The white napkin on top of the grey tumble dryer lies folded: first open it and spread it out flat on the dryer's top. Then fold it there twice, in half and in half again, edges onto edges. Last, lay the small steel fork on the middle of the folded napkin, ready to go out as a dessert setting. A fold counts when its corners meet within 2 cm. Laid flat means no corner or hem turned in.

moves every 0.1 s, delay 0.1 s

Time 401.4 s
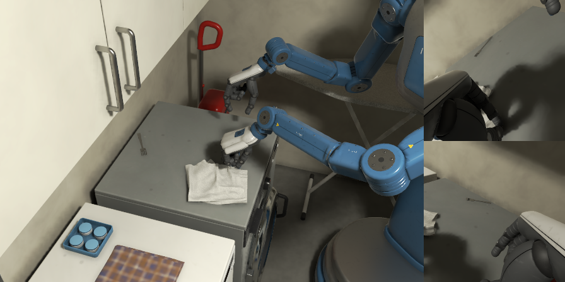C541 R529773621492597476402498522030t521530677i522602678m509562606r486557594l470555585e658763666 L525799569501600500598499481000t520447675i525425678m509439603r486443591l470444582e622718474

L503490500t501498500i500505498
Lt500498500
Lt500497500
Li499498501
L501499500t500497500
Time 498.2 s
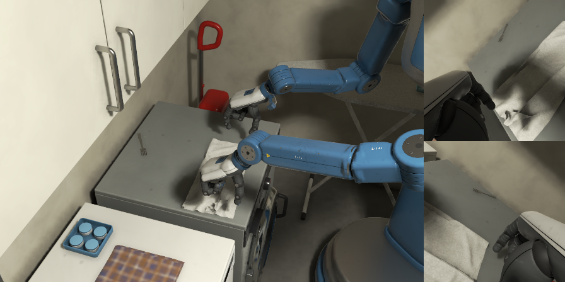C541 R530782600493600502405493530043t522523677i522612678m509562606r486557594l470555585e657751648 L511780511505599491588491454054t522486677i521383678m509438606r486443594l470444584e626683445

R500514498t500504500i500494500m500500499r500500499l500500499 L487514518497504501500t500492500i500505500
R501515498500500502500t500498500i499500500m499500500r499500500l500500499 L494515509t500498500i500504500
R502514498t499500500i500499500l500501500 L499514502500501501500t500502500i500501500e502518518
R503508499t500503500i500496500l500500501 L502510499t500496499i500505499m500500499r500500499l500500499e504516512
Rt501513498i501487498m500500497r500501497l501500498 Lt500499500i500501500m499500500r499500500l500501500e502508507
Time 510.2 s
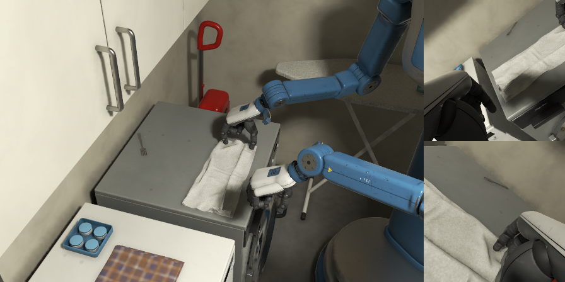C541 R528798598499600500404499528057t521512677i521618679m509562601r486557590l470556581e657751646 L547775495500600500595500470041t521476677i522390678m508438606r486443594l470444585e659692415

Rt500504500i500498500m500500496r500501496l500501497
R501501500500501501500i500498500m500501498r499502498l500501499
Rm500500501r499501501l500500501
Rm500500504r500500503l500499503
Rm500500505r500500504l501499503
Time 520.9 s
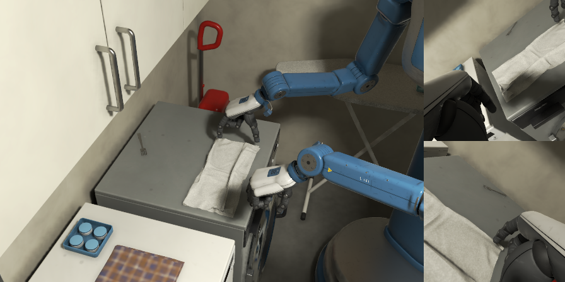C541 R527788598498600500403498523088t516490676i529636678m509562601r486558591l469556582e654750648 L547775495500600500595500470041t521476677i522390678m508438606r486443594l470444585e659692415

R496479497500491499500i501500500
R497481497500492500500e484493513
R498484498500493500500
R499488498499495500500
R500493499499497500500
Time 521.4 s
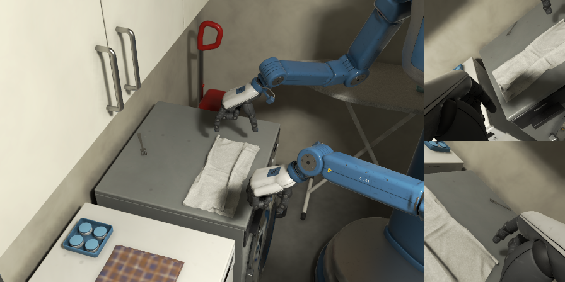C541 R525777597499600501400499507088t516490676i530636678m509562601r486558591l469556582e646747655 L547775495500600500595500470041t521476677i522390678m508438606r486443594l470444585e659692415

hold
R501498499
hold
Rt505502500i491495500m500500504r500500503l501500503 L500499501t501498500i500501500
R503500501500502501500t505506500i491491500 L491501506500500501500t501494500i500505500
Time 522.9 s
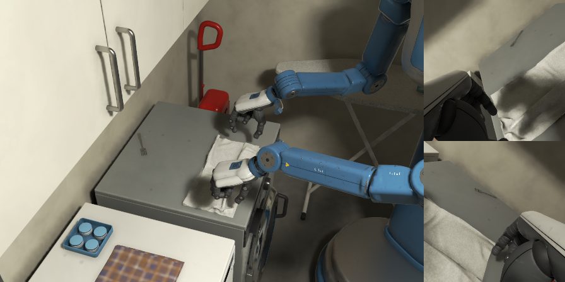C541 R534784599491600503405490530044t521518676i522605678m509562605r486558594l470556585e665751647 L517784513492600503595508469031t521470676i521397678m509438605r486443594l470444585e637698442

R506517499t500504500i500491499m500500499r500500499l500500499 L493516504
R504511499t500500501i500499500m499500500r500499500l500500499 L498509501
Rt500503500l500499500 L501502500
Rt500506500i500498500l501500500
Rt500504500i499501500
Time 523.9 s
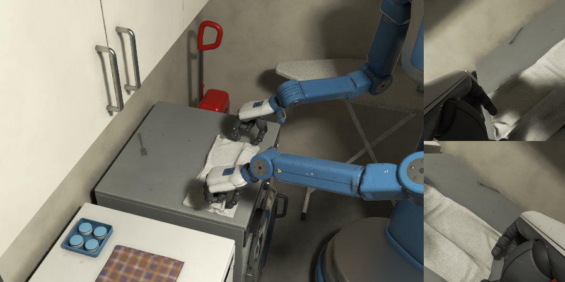C541 R537794598490599503405490531031t521530677i521603678m508562605r486557594l470556584e669751646 L511794517490599504595510470031t521470676i521397678m509438605r486443594l470444585e635703450

L502503500
R502500500
hold
R501499500
L501500499
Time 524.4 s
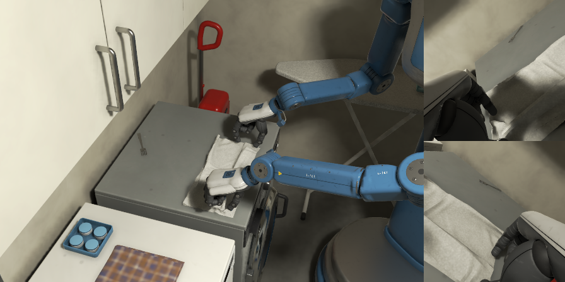C541 R537796599490599503405490530031t521530677i521603678m508562605r486557594l470556584e670751647 L511796517489599504595511470031t521470676i521397678m509438605r486443594l470444585e636704451

R501500500 L501501499
R501502499500501501500 L501502499500501500500
hold
hold
R501499500
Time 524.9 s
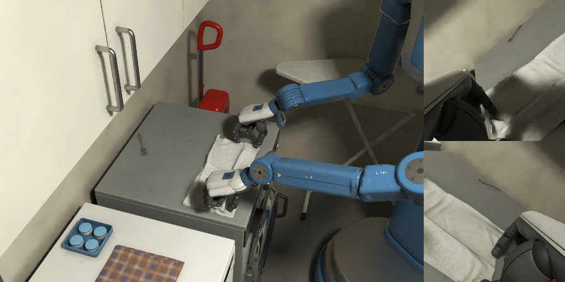C541 R537797598490599503405489531031t521530677i521603678m508562605r486557594l470556584e670751646 L510798516490599504595511470031t521470676i521397678m509438605r486443594l470444585e636704451

hold
hold
R501500500
R501501500
R502502500
R502502500500500500500t501499499
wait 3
Rt501499501
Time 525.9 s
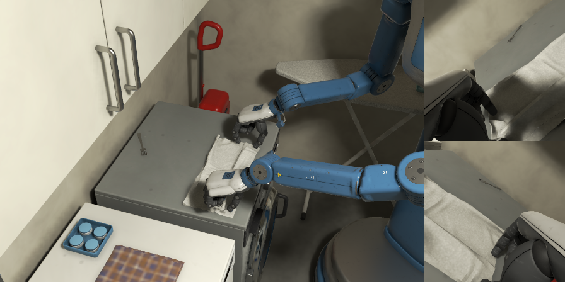C541 R537798599490599503405490531031t521530676i521603678m508562605r486557594l470556584e670751646 L510798516490599504595511470031t521470676i521397678m509438605r486443594l470444585e636704451

L502499500
L502500500
hold
Rt500498501 L501501500
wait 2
L501500498
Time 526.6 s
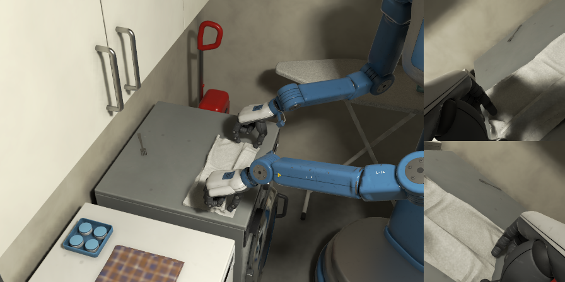C541 R537798599490599503405490531031t521531677i521603678m508562605r486557594l470556584e670751646 L510798516490599503595511469031t521470676i521397678m509438605r486443594l470444585e635704452

L501500496t500500501
Rt500497500 L500500494
L500500494
L500501494t499501500
L500501493
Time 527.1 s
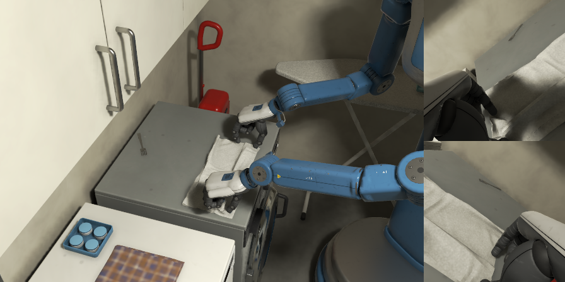C541 R537798599490599503405490531031t521530676i521603678m508562605r486557594l470556584e670751646 L510798515490599504595511470030t522469677i521397678m509438605r486443594l470444585e635704451

L500500493
Rt500497501 L500500493t498502500
L500500495t498503500
hold
Lt497503500
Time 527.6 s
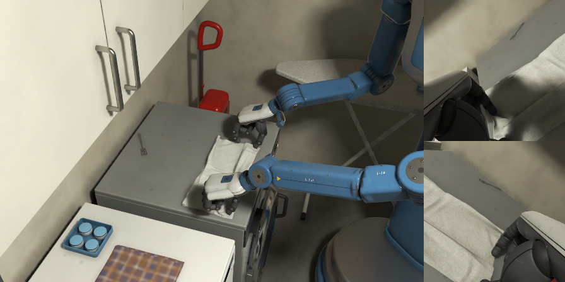C541 R537797599490599503405490531031t521530677i521603678m508562605r486557594l470556584e670751646 L509798513490599504595511470031t523470677i521397678m509438605r486443594l470444585e635703451

hold
hold
L501501498
hold
L502502499
Rt500497500
hold
L501502498
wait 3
R501501499
R501500499 Lt498501501
hold
Rt499498500
R502500500 Lt499501500
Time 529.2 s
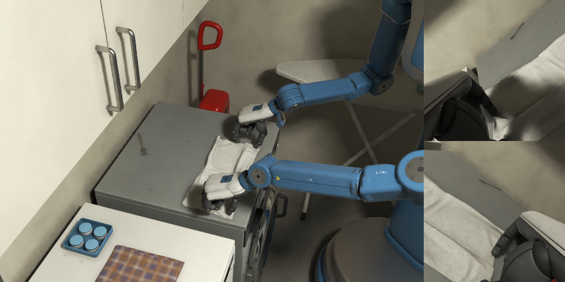C541 R537797598490599503405490531032t522529677i521603678m508562605r486557594l470556584e670751646 L509798513490599504595510470032t521470677i521397678m509438605r486443594l470444585e635703451

R502500501
R502500502
R503500504 L502503498500500501500
R503500505t499499501
R503500505t499500501
R503500505
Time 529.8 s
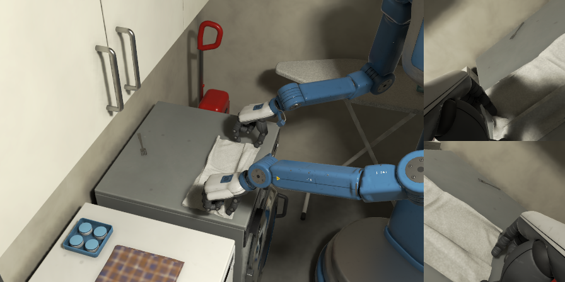C541 R538797600490599503405490531033t522528677i521603678m508562605r486557594l470556584e671751647 L509798513491600503595510470031t521470677i521397678m509438605r486443594l470444585e635703451

Rt498500500
Lt498502500
hold
R501500501t497500499
hold
R501494501500499500500 L502496499t498503500
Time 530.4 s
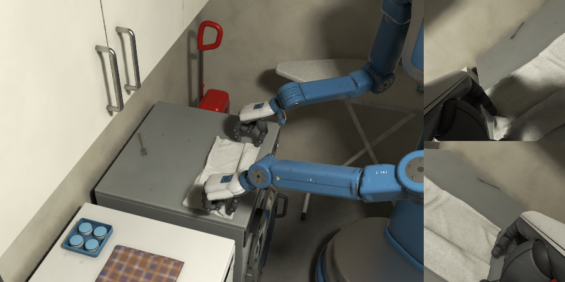C541 R538797601490599503405490531032t522529677i521603678m508562605r486557594l470556584e671751647 L509798513491600503595510470031t521470676i521397678m509438605r486443594l470444585e635703451

R500482500500499499500 L502485498500500500500
R497475499500497499500t501500500 L505477498500499500500t500501500
R493475498500494498500 L511477497499497499500t501499500
R489479498500492497500 L518483496500496498500t501498500
R486482499500491497500 L523486495500494497500t501498500
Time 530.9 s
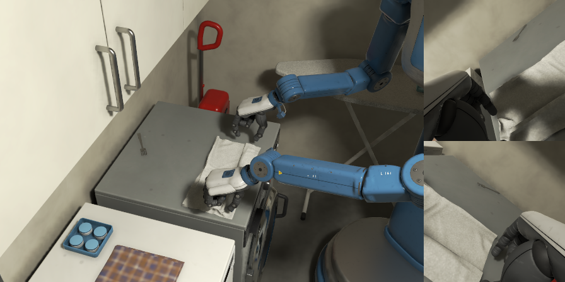C541 R536790601492600502404491526032t521529676i521603678m508562605r486557594l470556584e667750650 L511791512491600502595509472033t520472677i521397678m509438605r486443594l470444585e637701446

R485483498500491497500 L528487494500493497500t501499500
R485483498499490497500e469492516 L532486493500492497500e515500481
R485483498499490498500e470491516 L532486492500492496500
R486485499499491498500 L529488493499493496500
R488487499499492498500 L525490494499494496500
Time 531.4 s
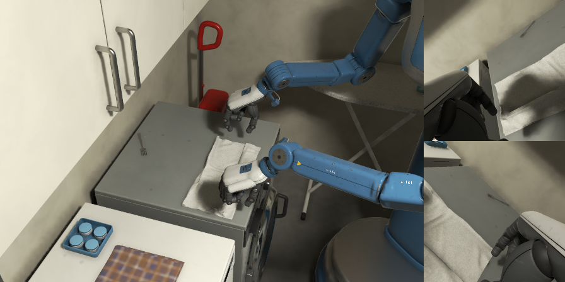C541 R528781600497600502400497508032t521529676i521603678m508562605r486557594l470556584e653746658 L525783508494600502599506485032t521471677i521397678m509438605r486443594l470444585e646703435

R490488499499493499500 L522491495499495497500
R492490499499495499500 L518492496500496497500
R494491499499496499500 L515493497500497497500
R497494499499497500500 L510495497499498498500
hold
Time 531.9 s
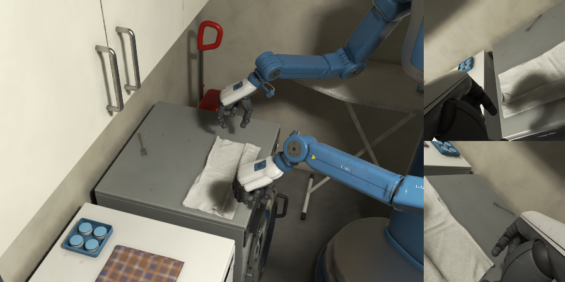C541 R523776600500600501400500497032t521529676i521603678m508562605r486557594l470556584e644743663 L536779506498600501600502495032t521470677i521397678m509438605r486443594l470444585e652704430

R501499500 L502499500500500499500
hold
hold
R496499496500495499500t501496500i500504500 L501498507501494501500t500503500i500496500
R489498492500488498500 L500498516501488502500t500504500
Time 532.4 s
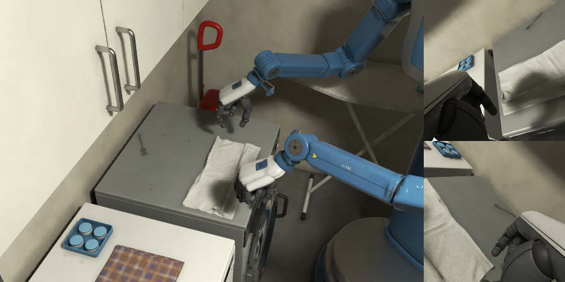C541 R522775600500600500400500495032t521529676i521603678m508562605r486557594l470556584e643743663 L537779505499600500600501495032t521470677i521397678m509438605r486443594l470444585e652703429

R483497490499484497500t500497500m501500500 L499499524501483502500e491517527
R481498489498482497500 L498499528501480503500e488518533
R478498486496479497500 L498498532501477503500e487521541
R476498484496476496500 L499498536502474504500e486522549
R474497482495473496500 L499499538502473504500
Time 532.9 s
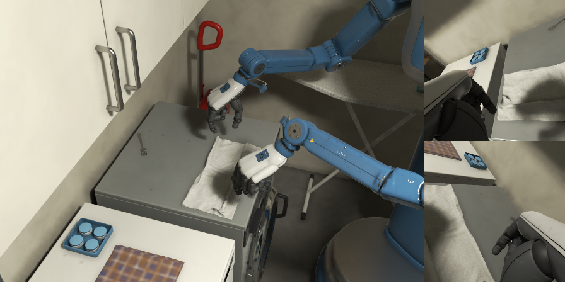C541 R513776594506600500406505466037t521526676i522607678m509562605r486557594l470556584e628736668 L535778517495600503596504528037t521474677i521393678m509438605r486443594l470444585e648713443

R473498479494471497500 L497499539503473504500
R476500476493471497500 L496501539503474503500e481510560
R480503472492471497500 L496504538503475503500e475497555
R486507468492471498500 L496505533503479502500e474490547
R491510465492472499500 L496506529502482502500e476487541
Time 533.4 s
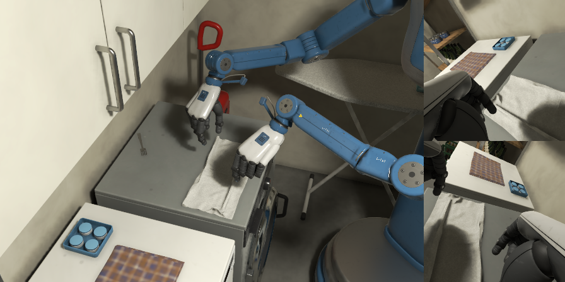C541 R500777582515599497438507422037t521526676i521607678m509562605r486557594l470556584e603726664 L533779538486599506571506570038t521474677i521393678m509438605r486443594l470444585e640720471

R495512466493475499500 L496508527502484502500e477485541
R498514469493478499500 L495510527503485502500e482488544
R499518476495483500500 L496516522503487501500e491495542
R500522484497489500500 L499522516502491501500
R501521492498495500500 L501521508
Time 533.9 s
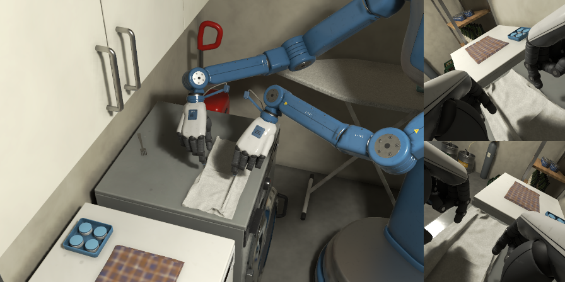C541 R497786566520598495478499402037t521526676i521607678m509562605r486557594l470556584e588723645 L529786552481598507546503589038t521474677i521393678m509438605r486443594l470444585e632715492

R501517497 L502517502
R502509499 L502509499
hold
hold
hold
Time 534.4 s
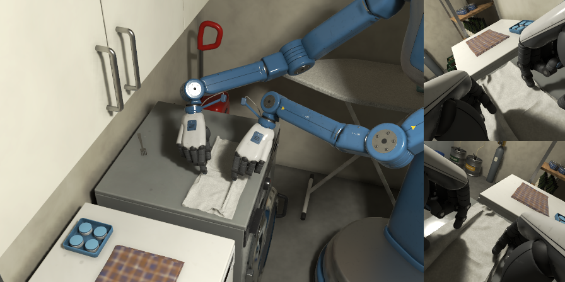C541 R497794564520598494483497402037t521526676i521607678m509562605r486557594l470556584e587724640 L529794555481598506543503590038t521474677i521393678m509438605r486443594l470444585e633717498

L501499499
hold
L501499499
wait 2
R506502498 L504501499500499500500
R510505496 L506505498
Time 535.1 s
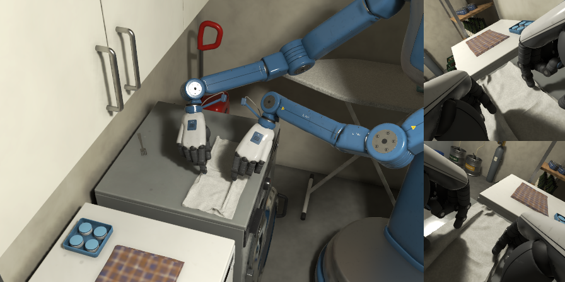C541 R497794564520598494483497402037t521526676i521607678m509562605r486557594l470556584e587724640 L529794554480598506543503590038t521474677i521393678m509438605r486443594l470444585e633717498

R509508496 L506509498
R505509498 L505510499
R503506499500499500500 L503506499
hold
hold
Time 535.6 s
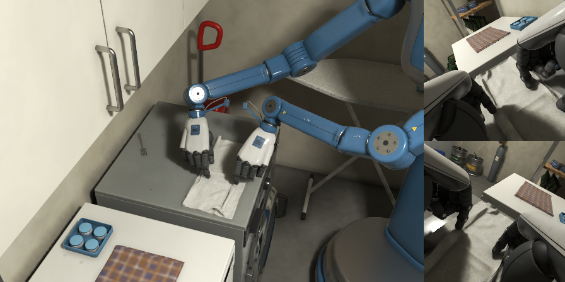C541 R499798563520598494483497401037t521526676i521607678m509562605r486557594l470556584e589726639 L530798554480598506543503590038t521474677i521393678m509438605r486443594l470444585e635719499

hold
hold
hold
L502498500
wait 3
R502499500 L501500500
R502500500 L501501500
R502501500 L501501500
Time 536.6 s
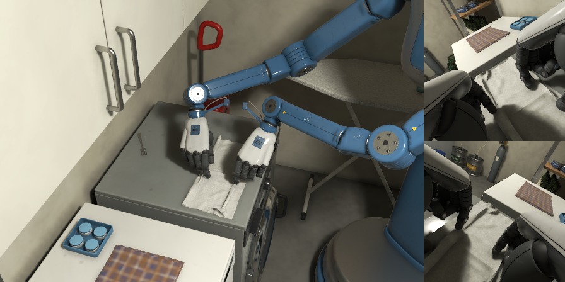C541 R500798563520598494484497401037t521526676i521607678m509562605r486557594l470556584e589726639 L530798554481598506543503590038t521474677i521393678m509438605r486443594l470444585e635719499

R502502499 L501502500
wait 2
R502502500t500500501
hold
Lt501501501
R502502500500500500500 L501502499500500500500
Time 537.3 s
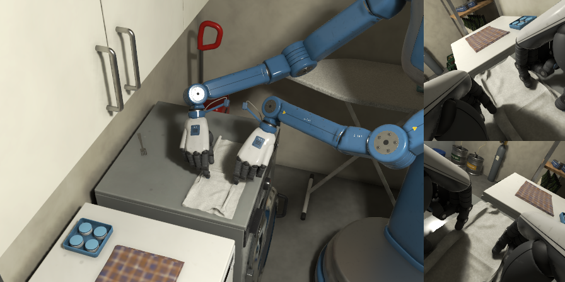C541 R499798563520598495484498401037t522526677i521607678m509562605r486557594l470556584e588726639 L530798554481598507543502590037t521474676i521393678m509438605r486443594l470444585e635719499

R502502499501500500500 L501502498502500500500
R503502499502500500500 L501502498502500500500t502502500
R503502499t499500500
hold
hold
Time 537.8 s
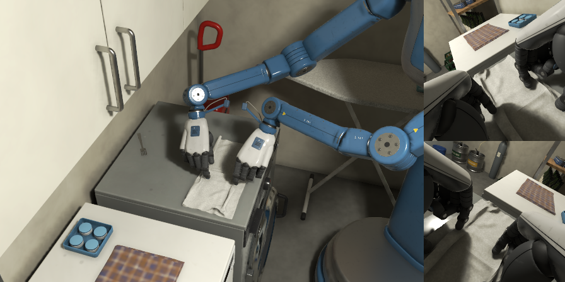C541 R499799563520598497484501401037t521526677i521607678m509562605r486557594l470556584e588726639 L530799554482598509543500590038t522475677i521394678m509438605r486443594l470444585e635719498

Ri500501500
R502502500500499500500 Li500499500
R502502500501499500500 L501502500
R503503500t499500499 Lt500501500
R503503500
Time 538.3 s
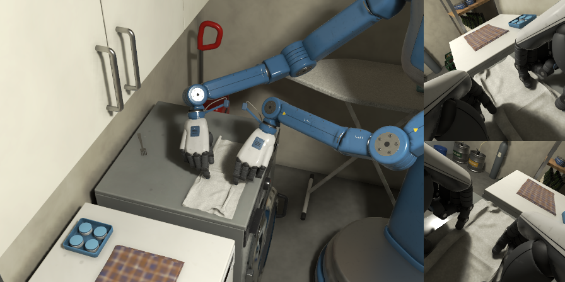C541 R499799563520598498484501401037t522526677i521607678m509562605r486557594l470556584e588725638 L530799554481598509543500590038t522474677i521393678m509438605r486443594l470444585e635719498

hold
hold
Rt500503500i500498500 Lt500497500i500503500
R503503500500500499500t500505500i500496500 Lt500495500i500504500
Li500504500
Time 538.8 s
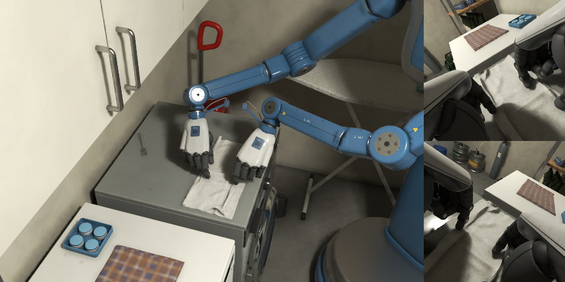C541 R499799563520598497484500401036t521527676i521606678m509562605r486557594l470556584e588726638 L530799554481598509543500590037t521474677i521394678m509438605r486443594l470444585e635719498

Rt500504500i500496500 Lt500495500i500504500
R502502500t501504500i500496500 L502503499t500495500i500504500
R502503500 Lt500495500i500504500
Rt500503500i500496500 Lt500495500i500504500
Rt500503500i500496500 Lt500495500i500504500
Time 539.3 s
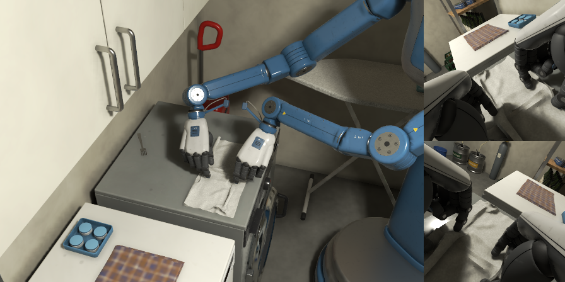C541 R499799563520598497484500401030t522531676i522602678m509562605r486557594l470556584e588725638 L530799555481598509543500590030t522470677i521399678m509438605r486443594l470444585e635719498

Rt500504500 Lt500494500i500504500
Ri500496500 L501502498i500504500
Rt500504500i500496500 L501503498t500494499i500504500
Rt499504500 Lt499494499i499504500
Rt499504500i499496500 Li499505500
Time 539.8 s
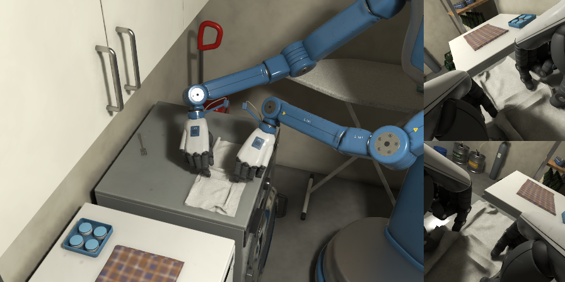C541 R499799563520598497484500401024t522535676i522598678m509562605r486557594l470556584e588725638 L530799554481598509543500590023t522465677i522404678m509438605r486443594l470444585e635719498

R503502501t499504500i499496500 Lt500496500
Rt500504500i500495500 Lt500497500i500505500
Rt500504500i500495500 Lt500496500i501505500
R502503500t500504500i501495500 L502502499t500496500i501505500
Rt499504500i500495500 Lt500495500i501505500
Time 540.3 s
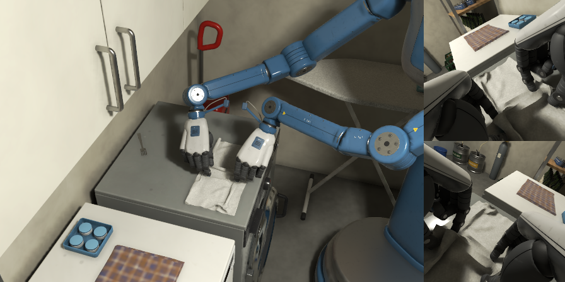C541 R500799563520598497484500401017t522539677i522593678m509562605r486557594l470556584e588725638 L530799554481598509543500590016t522461677i522409678m509438605r486443594l470444585e635719498

Rt499504500i500495500 Lt499495500i500505500
Rt499505500i500494500 L502503499t499495500i500505500
Rt500505500i501494500 Lt499495500i500505500
Rt500505500i501494500 Lt500494500i501505500
R502503500t500506500i501494500 Lt500494500i501506500
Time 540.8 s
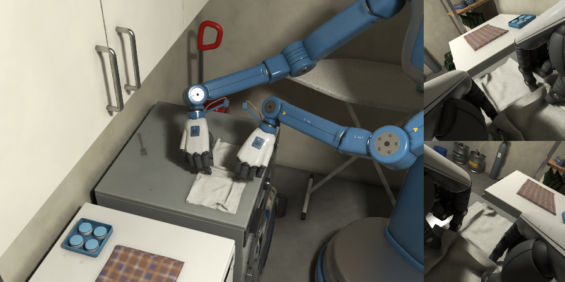C541 R500799563520598497484501401007t522544677i523584678m509562605r486557594l470556584e588725638 L530799555481598509543500590006t522455677i523418678m509438605r486443594l470444585e635719498

Rt499506500i500494500 Lt500493499i501506500
Rt499507500i500494500 Lt499492499i500506500
R502503499t499508499i500494500 Lt499493499i500506499
Rt499509499i501493499 Lt499494500i500506499
Rt499508499i501493498 Lt500494500i501505499
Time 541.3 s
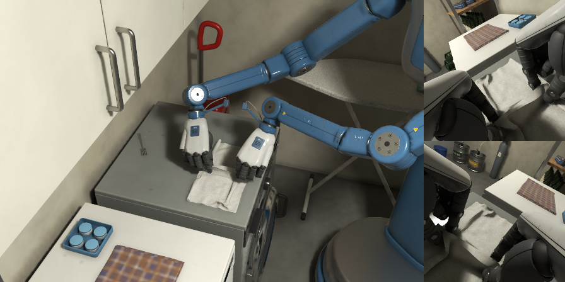C541 R499799563521598498484501401000t522551677i523576679m509562605r486557594l470556584e587725638 L530799555481598510543499590000t522448677i523425679m509438605r486443594l470444585e635719498

Rt499507499 Lt500496499m500500499r500500499
Rt499508498i501493498 Lt501484495i503517494m500500497r500500497l500500497
Rt500518494i503483494m500500497r500501497l500500497 Lt502474490i505527489m500501495r500500496l500500496
Rt502527489i505473489m500499495r500500496l500500496 Lt503469488i506531486m500500495r500500496l501499496
Rt502531488i506470487r500500496 Lm500500495r500500496l501499496
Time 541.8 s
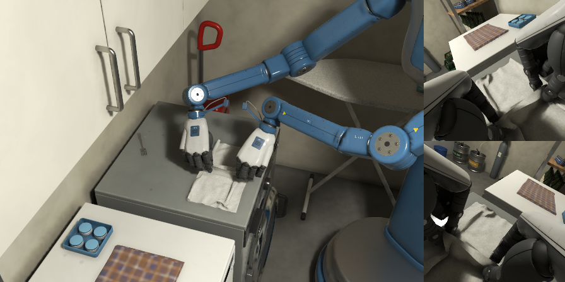C541 R499798563521598498484501401000t522553678i523574679m509562604r486557593l470556583e587725638 L530799555481598510543499590000t522447677i523426679m509438602r486443591l470444582e635719498

Rt502531488m500500495r500500496l501501496 Lm500500496r500500496
Rm500500495r500500496 Lm500500496r500499496l500499497
Rm500500496r500501496l501501497 Lm500500496r500499496l500499497
Rm500500496r499501496l500501497 Lm500500496r500499496l500499497
Rm500500496r499501496l500501497 Lm500500496r500499496l500499497
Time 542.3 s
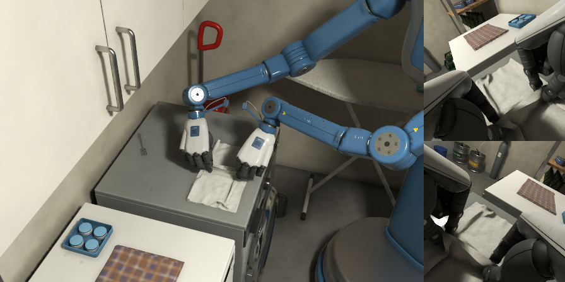C541 R499799563521598498484501401000t522553678i524573678m509561596r487557586l470557577e587725638 L530799555481598510543499590000t522447677i523426679m509438595r486442585l470442576e635719498

Rm500500496r499501496l500501497 Lm500499496l500499497
Rm500501497l500501497 Lr499498498l500499498
Rm500502498r500502498l500501498 Lm500498498r499498498
Rm500502498l500501499
Rr500502499 Lr500498499
Rr499502499
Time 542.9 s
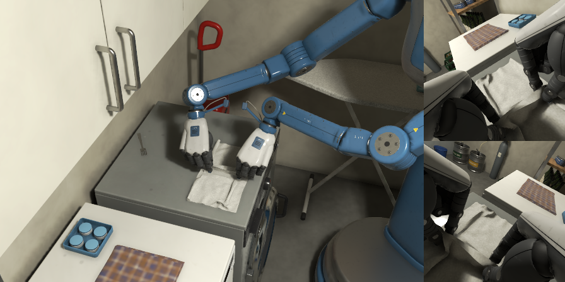C541 R499799563521598498484501401000t522553678i524573678m509564589r486560580l469559572e587725638 L530799555481598510543499590000t522447677i523426679m509436589r486439580l469441572e635719498

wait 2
R502499500 L501500498499500500500
R503494500499501501500 L501494498498500500500
R502489500498501501500 L502489499
R502485501t501524491i504478491r500501499 L503485500498500501500t502473490i505528489
R502484501498500500500t500517495i502485495m500501499l500500499 L502485500t502476491i505525490
R502485500497500500500 L502485501498500501500t502474490i505527489
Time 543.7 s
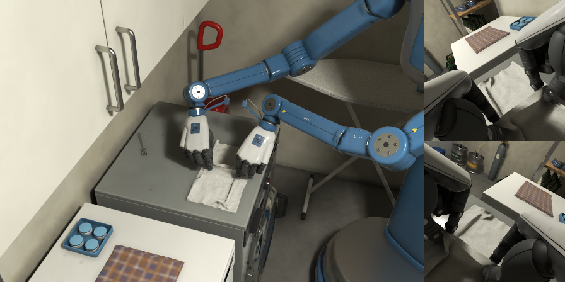C541 R500795563520598496483499401000t522553678i524573678m509564589r485561580l469559572e589726641 L530795554481598507543502590000t522447677i523426679m509436589r486439580l469441572e635719497

R502489500t501518494i503484494 L501489500t502468488i505529487
Rt500517495i502485495l501500500 Lt502471490i505526489
Lt501474491i504524490
L501499500t501482495i503518494m500500499r500500499l500500499
Ri503485495 Lt500483495i502517494
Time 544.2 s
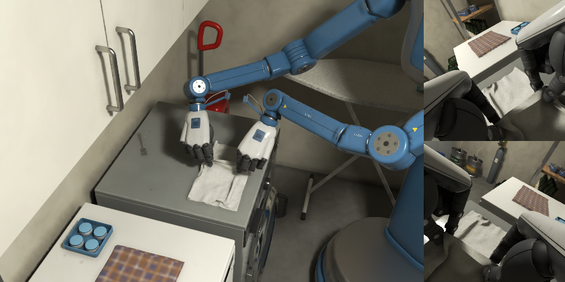C541 R500791563520598493483497401000t522553678i523573678m509565588r486561579l468560571e589725642 L530791554480598506543503590000t522447677i524426679m509436589r486439580l469441572e634718497

hold
Lm500500501l501500500
Ri502485494 Li503517494
Rt500518494
R501492500 L501492499e492491499
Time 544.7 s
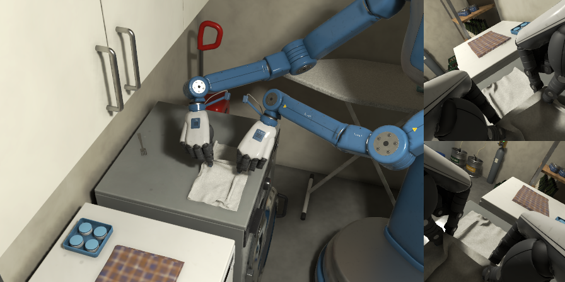C541 R500791563520598493483497401000t522552678i525572678m509565588r486561579l469560571e589725642 L530791554480598506543503590000t522448678i523426678m509436589r486439579l469440571e634718497

R501483499i502486495 L501483499e487485494
R501477499 L501477499t501481494i503518494e487485493
R501477499 L502477500t502478493i504521492e491489496
R501477500500501500500t501520494i503485495m500499501 L502477500t501475491i504524490e493491498
R501477500i502486495 L501477500501499499500t502473490i504527489e494492499
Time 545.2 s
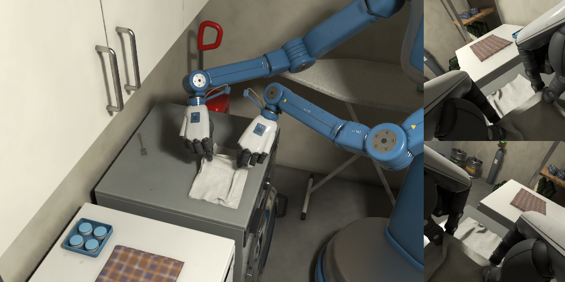C541 R500784563520598493483497401000t522551678i524571678m509565588r486561579l469560571e588724644 L530784554480598505543504590000t522447678i524426679m509436589r486439579l469440571e630713493

R502479500 L501479500t501470489i502530487e491488498
R501482500t501521493i503483493 L502482499t502468488i503532486e488484495
R501488499t501519494i503485494 L501488499i506531486e491486496
L501495499
Lt503472490i505526489
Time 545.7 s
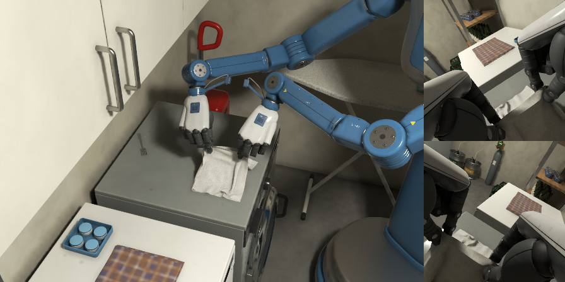C541 R500774563519598493482497402000t522553678i524573678m509564589r486561579l469560571e587722647 L530774554480598506542503591000t521447678i524427678m509436589r486439579l469440571e626708489

Lt502480494i503520493m500500499
Ri502483494 Lt502483495i503517494
R501495501501500500500 L502496499
R501488501 L501489498500501500500
R502480501 L500481497m500500501
